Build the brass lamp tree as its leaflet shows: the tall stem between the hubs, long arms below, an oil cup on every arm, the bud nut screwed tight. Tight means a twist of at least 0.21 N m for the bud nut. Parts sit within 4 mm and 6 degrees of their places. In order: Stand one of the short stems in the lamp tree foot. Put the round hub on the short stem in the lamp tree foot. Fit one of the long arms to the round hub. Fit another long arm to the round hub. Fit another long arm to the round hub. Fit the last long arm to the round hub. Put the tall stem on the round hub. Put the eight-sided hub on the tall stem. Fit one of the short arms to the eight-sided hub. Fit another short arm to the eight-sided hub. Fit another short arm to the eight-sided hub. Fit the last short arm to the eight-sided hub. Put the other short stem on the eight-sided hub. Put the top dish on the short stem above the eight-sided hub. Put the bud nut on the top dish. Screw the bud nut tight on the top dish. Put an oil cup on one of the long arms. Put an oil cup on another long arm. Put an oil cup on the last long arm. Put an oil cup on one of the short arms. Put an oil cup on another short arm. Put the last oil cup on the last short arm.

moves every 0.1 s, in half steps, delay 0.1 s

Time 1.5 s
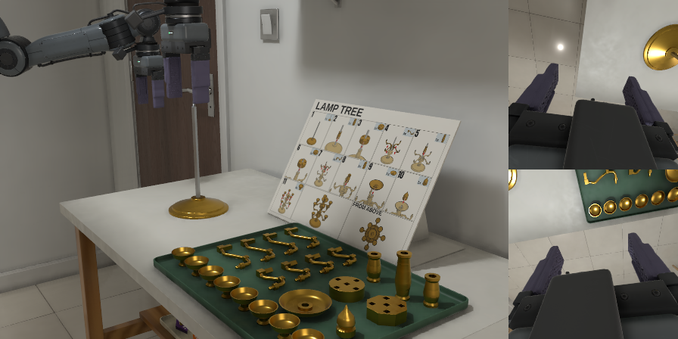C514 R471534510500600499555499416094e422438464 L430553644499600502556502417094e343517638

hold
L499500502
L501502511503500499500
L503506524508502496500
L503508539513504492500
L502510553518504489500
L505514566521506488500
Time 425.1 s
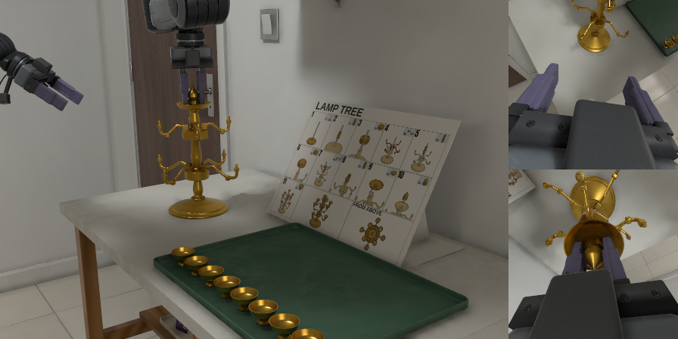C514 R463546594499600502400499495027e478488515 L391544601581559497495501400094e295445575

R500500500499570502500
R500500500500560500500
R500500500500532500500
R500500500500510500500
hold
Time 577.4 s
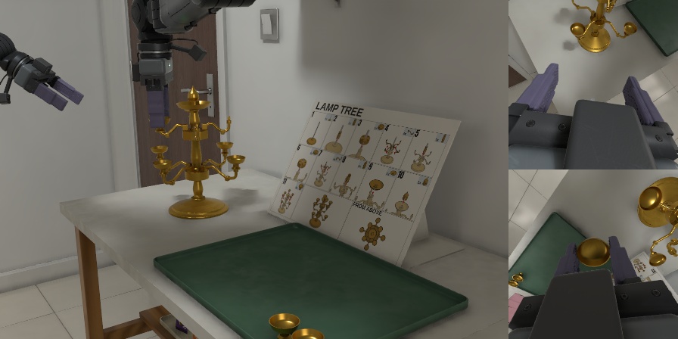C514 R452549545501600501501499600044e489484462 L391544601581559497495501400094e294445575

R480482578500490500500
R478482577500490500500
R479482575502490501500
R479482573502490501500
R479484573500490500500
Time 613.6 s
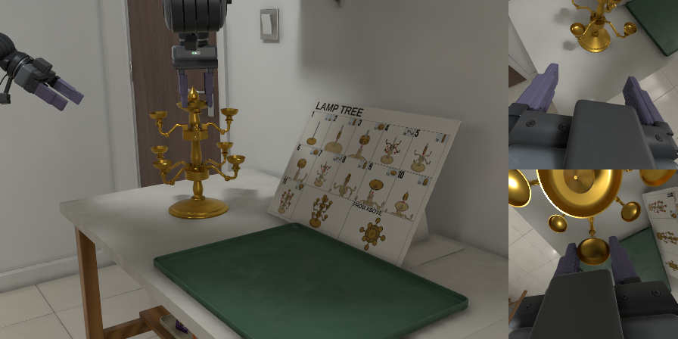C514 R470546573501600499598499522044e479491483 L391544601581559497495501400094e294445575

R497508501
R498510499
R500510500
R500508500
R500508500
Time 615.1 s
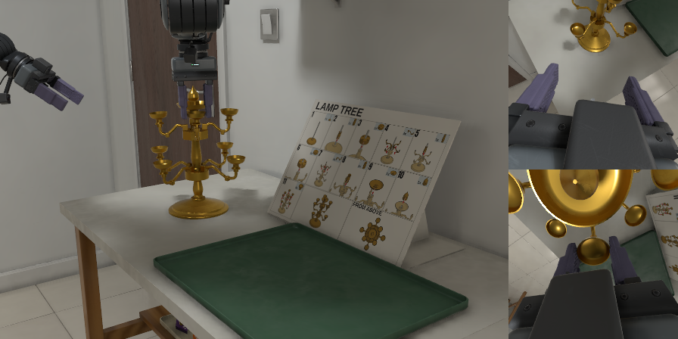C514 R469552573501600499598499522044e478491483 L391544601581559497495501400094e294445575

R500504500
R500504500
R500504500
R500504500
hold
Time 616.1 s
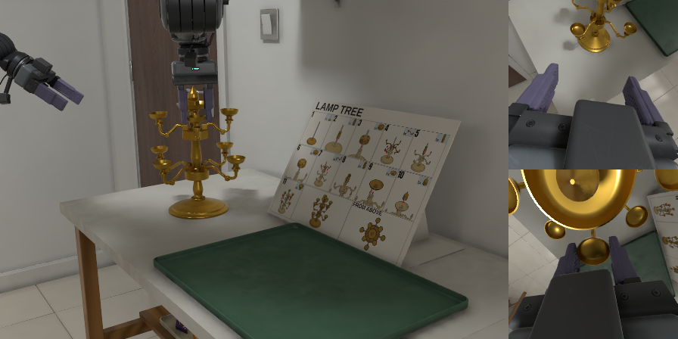C514 R469554573501600499598499522044e477491483 L391544601581559497495501400094e294445575

R500500500
hold
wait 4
R499500502500500500514
R499500502500500500513
hold
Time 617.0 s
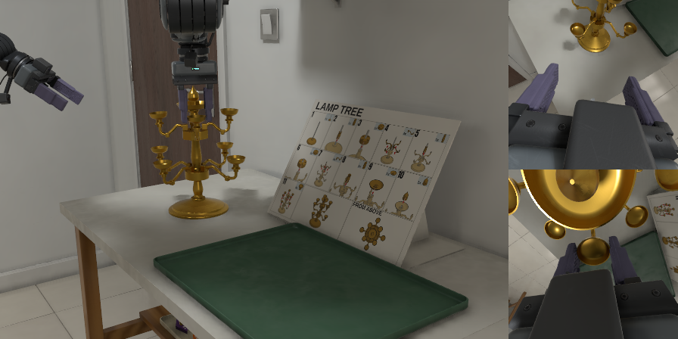C514 R469554573501600499598499522044e477491483 L391544601581559497495501400094e294445575

hold
hold
hold
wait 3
R500496500
R500490500
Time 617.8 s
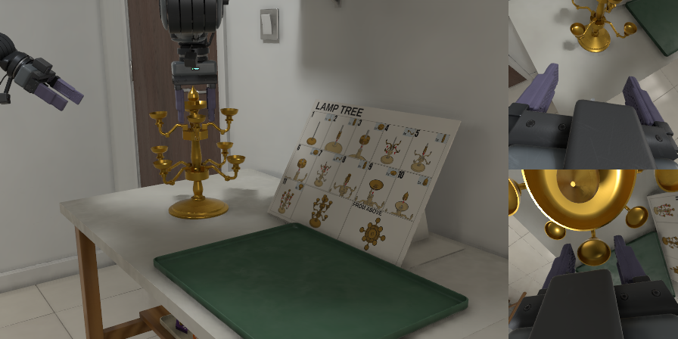C514 R469554573501600499598499522057e477491484 L391544601581559497495501400094e294445575

R501482498
R501472496
R502466492500500500504
R507468483
R511472470500500500511
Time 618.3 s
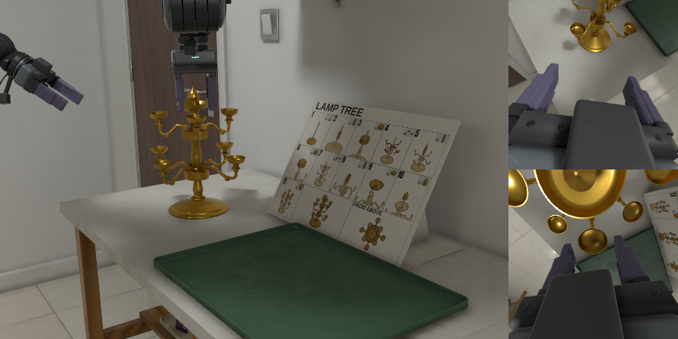C514 R470546571501600500598499522057e479490481 L391544601581559497495501400094e294445575

R519484453
R527496441500502500516
R527508435502504501500
R527516435506506500505
R527522433508506500500
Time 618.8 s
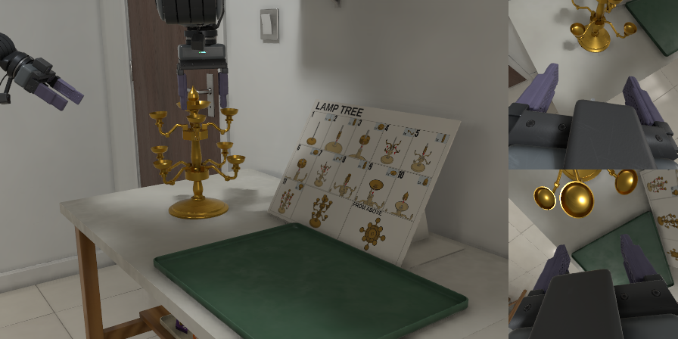C514 R476545557500600501598499520079e479487468 L391544601581559497495501400094e294445575

R527526435508506502504
R526528437508508502500
R525530439508508500504
R528530437509508499500
R525526441506508500500
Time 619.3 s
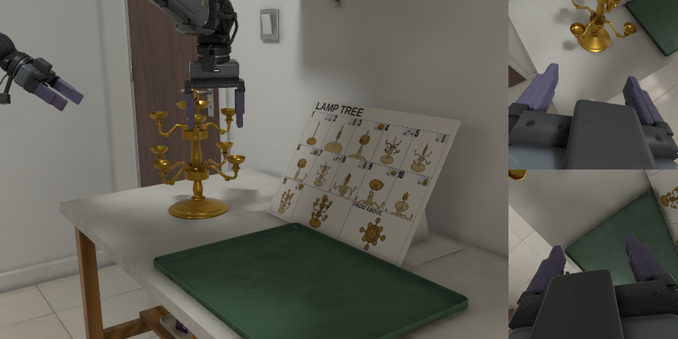C514 R483553539499600509599500513087e462478450 L391544601581559496495501400094e294445575

R514516462504504499500e458478487
Re520494483
Re545502483
R502500501500500500505e540502487
R508510480502504501500e504490487
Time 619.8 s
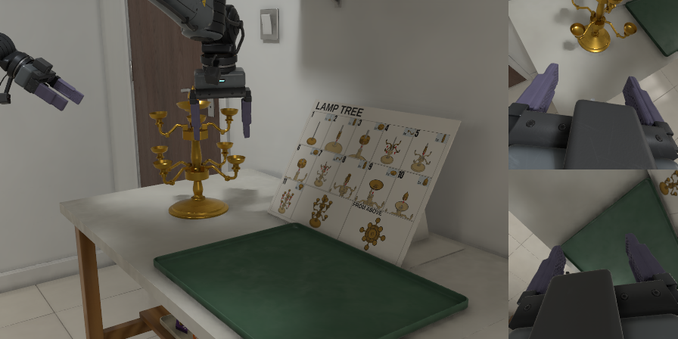C514 R486555533500599512599499510087e456472445 L391544601581559497495501400094e294445575

R518520455506506502507e465478485
R516522448506506502500
R514516460506504502500
R511508478504502501500
R505504489
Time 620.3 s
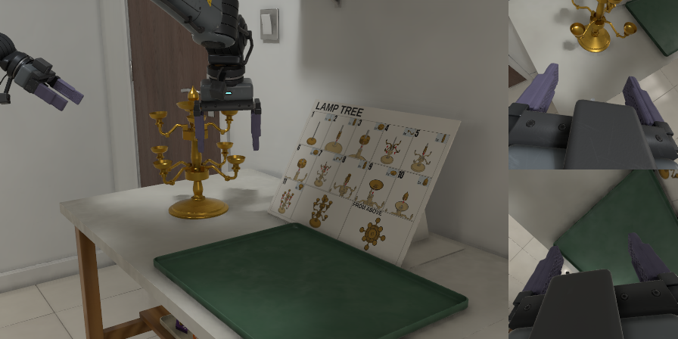C514 R490560523500599516600499506094e451468441 L391544601581559497495501400094e294445575

R503502497
hold
R500500500
hold
hold
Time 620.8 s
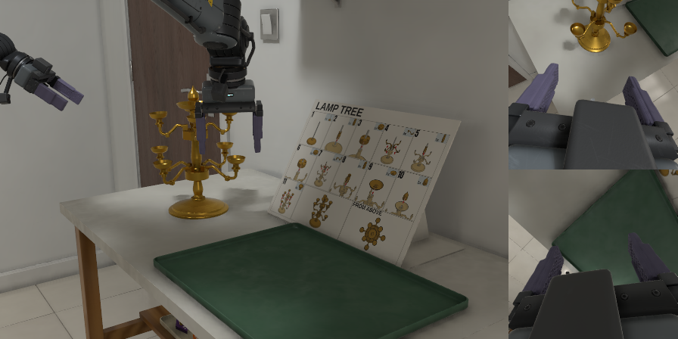C514 R490560522499599517600500506094e450468441 L391544601581559497495501400094e294445575

hold
hold
hold
hold
hold
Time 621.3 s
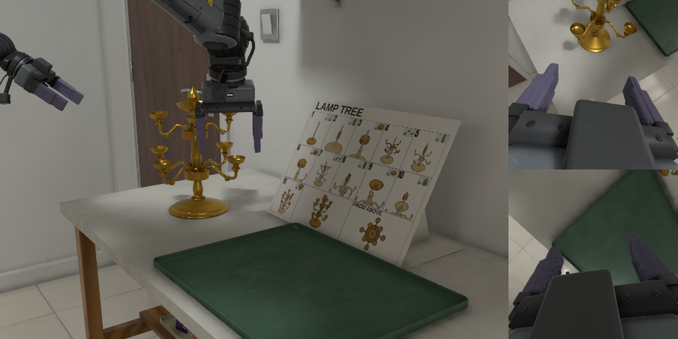C514 R490560522499599517600500506094e450468441 L391544601581559497495501400094e294445575

done
